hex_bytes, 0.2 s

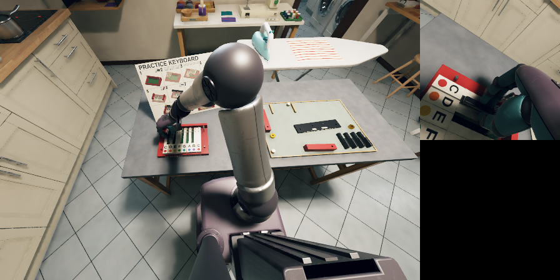R -213 607 378, -4 100 -7, -100 -4 1, 13, tips 15 30 125, 23 57 125, 7 59 125, -10 43 56, -22 41 51. Base. Head -4 60. Camera 667, 0 87 50, 100 0 0

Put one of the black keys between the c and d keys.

8067F878F81280F7EDE0680080080080181680180180E800800800800800800800800800800800800
